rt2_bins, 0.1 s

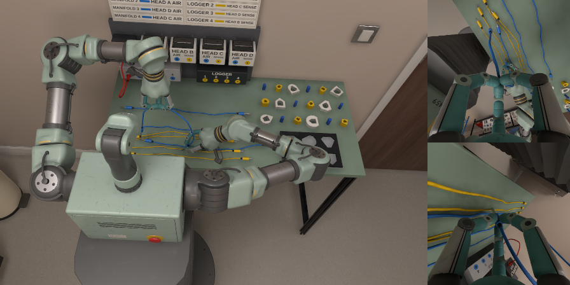R 347 -126 910, 4 75 -67, -4 67 74, 9, tips 0 -11 146, 9 5 146, -13 8 146. L 352 -28 1145, 0 1 -100, 100 1 0, 1, tips 0 11 133, 5 -4 133, -7 -4 132. Base. Camera -339 -192 2035, 53 -2 -85, 3 -100 5

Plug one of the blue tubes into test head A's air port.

0 135 130 143 123 118 128 255 128 128 128 127 128 127 128 128 128 130 136 126 119 128 135 255 128 128 128 128 128 128 128 128 128 128 128 128
